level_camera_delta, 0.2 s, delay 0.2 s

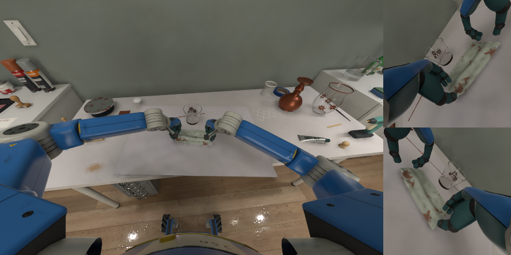R 96 526 412, 0 100 0, -25 0 97, 28, tips 15 26 124, 21 69 125, 4 68 125. L -84 526 425, 0 100 0, -37 0 -93, 29, tips 15 -25 124, 21 -69 125, 4 -68 125. Base. Head 0 48. Camera 592, 0 74 67, 100 0 0

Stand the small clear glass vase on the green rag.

R501487503500500500515t500488500i500511500m500512500 L496493500500500500516t500512500i500487500m500487500 B500500500
